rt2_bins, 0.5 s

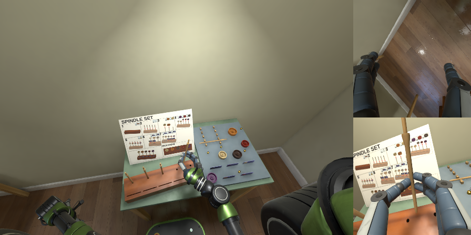R 428 -108 985, 98 11 -18, 7 -98 -20, 3, tips 0 -10 145, 12 10 147, -12 10 146. L 322 558 681, 30 29 -91, -71 -57 -42, 126, tips 0 75 145, 12 -74 147, -12 -74 147. Base. Head -9 49. Camera 108 -11 1657, 65 -10 -75, -15 -99 0

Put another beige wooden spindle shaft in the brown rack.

0 112 157 124 99 96 165 255 128 127 128 128 128 128 128 127 127 128 128 128 128 128 128 0 128 128 128 128 128 128 128 128 128 128 128 128 128 128
